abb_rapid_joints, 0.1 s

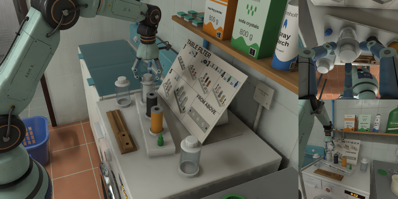R joints -22 22 78 -4 71 140, 494 194 168, 0 0 -100, -46 -89 0, 56, tips 0 -36 146, 31 17 146, -32 19 146. Torso joints 205. Base. Camera 169 -694 659, 29 79 -54, 94 -35 0
MoveAbsJ [-21.9,21.8,78.0,-4.1,70.7,140.1], vmax, fine, tool0;
g_MoveTo 56.2;
Set_thumb [0.0,-36.2,146.5];
Set_index [31.2,16.7,146.3];
Set_middle [-31.7,18.8,146.4];
Set_torso [205.0];
Set_base [0.0,0.0,0.0];

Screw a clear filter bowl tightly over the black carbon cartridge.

MoveAbsJ [-21.9,21.7,77.9,-4.1,71.0,139.0], vmax, fine, tool0;
Set_thumb [0.0,-36.3,146.4];
Set_index [31.4,16.9,146.2];
Set_middle [-31.9,18.7,146.4];
Set_base [0.0,-0.1,0.0];
